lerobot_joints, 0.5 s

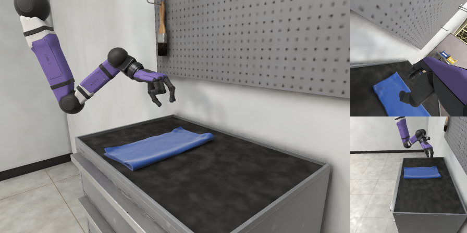R joints -56 8 129 75 -64 -56, 387 300 133, 33 16 -93, 84 40 36, 41, tips 15 19 122, 23 76 123, 7 76 123, -8 31 78, -18 32 70. Torso joints 389. Base. Camera 1088 -210 321, -76 60 -27, 62 78 -2
{"j1.pos": -56.2, "j2.pos": 8.3, "j3.pos": 128.9, "j4.pos": 75.3, "j5.pos": -63.5, "j6.pos": -56.3, "grip.pos": 44, "thumb_x.pos": 15.3, "thumb_y.pos": 19.4, "thumb_z.pos": 122.0, "index_x.pos": 23.3, "index_y.pos": 75.5, "index_z.pos": 122.8, "middle_x.pos": 6.6, "middle_y.pos": 76.1, "middle_z.pos": 122.9, "ring_x.pos": -8.5, "ring_y.pos": 31.2, "ring_z.pos": 78.4, "little_x.pos": -18.1, "little_y.pos": 32.3, "little_z.pos": 70.2, "t1.pos": 389.5, "forward.pos": 0.0, "left.pos": 0.0, "turn_left.pos": 0.0}

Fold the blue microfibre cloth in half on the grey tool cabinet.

{"j1.pos": -56.1, "j2.pos": 9.1, "j3.pos": 129.8, "j4.pos": 79.7, "j5.pos": -63.9, "j6.pos": -61.1, "grip.pos": 44, "thumb_x.pos": 15.1, "thumb_y.pos": 18.7, "thumb_z.pos": 121.9, "index_x.pos": 23.3, "index_y.pos": 75.5, "index_z.pos": 122.8, "middle_x.pos": 6.6, "middle_y.pos": 76.0, "middle_z.pos": 122.9, "ring_x.pos": -8.5, "ring_y.pos": 31.4, "ring_z.pos": 77.0, "little_x.pos": -17.9, "little_y.pos": 32.3, "little_z.pos": 70.6, "t1.pos": 389.5, "forward.pos": -0.2, "left.pos": 0.0, "turn_left.pos": 0.0}
